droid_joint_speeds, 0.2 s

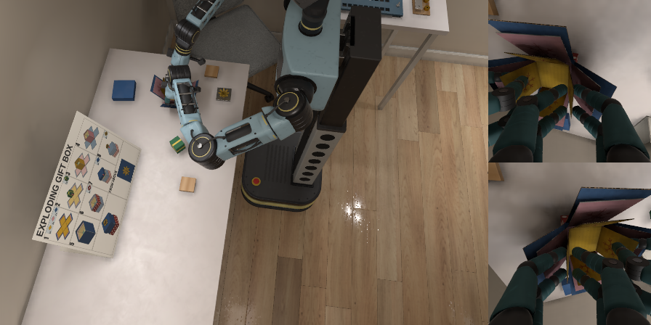R joints 68 34 -87 98 61 -63 -24, 514 -53 889, 28 25 -93, -5 97 24, 6, tips 18 -11 131, 19 11 131, -19 12 131, -19 -12 131. L joints 65 30 -83 98 55 -70 -15, 511 38 892, 30 -19 -94, -7 97 -22, 6, tips 19 11 131, 19 -11 131, -19 -11 131, -19 11 131. Torso joints 740. Base. Camera 165 760 2118, 3 -37 -93, -99 -13 2

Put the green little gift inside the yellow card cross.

[0.02, 0.04, 0.01, 0.03, 0.02, -0.02, -0.02, 0.95, 0.000, 0.000, 0.000, 0.000, 0.000, 0.000, 0.000, 0.000, 0.000, 0.000, 0.000, 0.000, 0.01, 0.05, 0.01, 0.04, 0.02, 0.00, -0.02, 0.95, 0.000, 0.000, 0.000, 0.000, 0.000, 0.000, 0.000, 0.000, 0.000, 0.000, 0.000, 0.000, 0.000, 0.000, 0.000, 0.00]
